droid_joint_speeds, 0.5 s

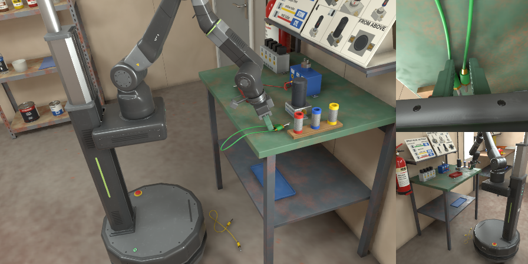R joints 22 48 88 16 25 -33, 566 -243 880, 34 -1 -94, 3 100 0, 20. Torso joints 495. Base. Camera 249 -1279 1570, 4 84 -54, 99 -12 -11

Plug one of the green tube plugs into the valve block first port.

[0.00, 0.00, 0.00, 0.00, 0.01, 0.00, 1.00, 0.000, 0.000, 0.000, 0.000]
